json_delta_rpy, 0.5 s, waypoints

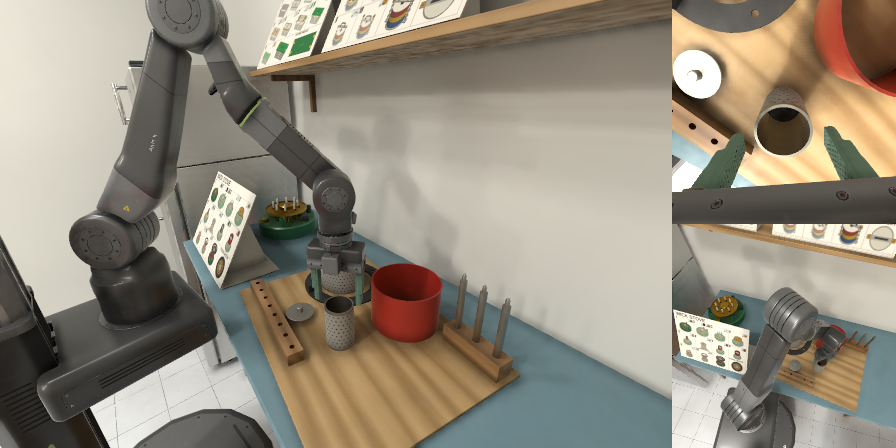R 356 -338 132, 0 0 -100, 49 -87 0, 78. Base. Camera -14 -732 520, 63 67 -39, 72 -70 -4

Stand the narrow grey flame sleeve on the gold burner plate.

{"arm": {"position": {"x": 0.8, "y": 1.0, "z": -37.1}, "rotation": {"roll": 0.1, "pitch": 0.1, "yaw": 0.0}}}
